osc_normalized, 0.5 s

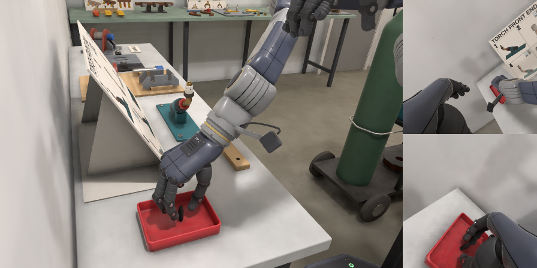R 692 -33 33, 8 1 -100, 98 18 8, 22, tips 15 28 124, 23 65 126, 6 66 125, -10 40 66, -21 39 60. L 520 32 359, 0 0 -100, -100 0 0, 96, tips 15 12 123, 21 -106 124, 4 -106 125, -13 -107 122, -28 -104 102. Base. Camera 812 355 421, -31 -81 -50, -94 33 5

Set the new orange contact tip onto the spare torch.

[-0.012, 0.010, 0.137, 0.000, 0.000, 0.000, 0.53, 0.000, 0.000, 0.000, 0.000, 0.000, 0.000, 0.000, 0.000, 0.000, 0.000, 0.000, 0.000, 0.000, 0.000, 0.000, 0.000, 0.000, 0.000, 0.000, 0.000, 0.000, -1.00, 0.000, 0.000, 0.000, 0.000, 0.000, 0.000, 0.000, 0.000, 0.000, 0.000, 0.000, 0.000, 0.000, 0.000, 0.000, 0.000, 0.000, 0.000]
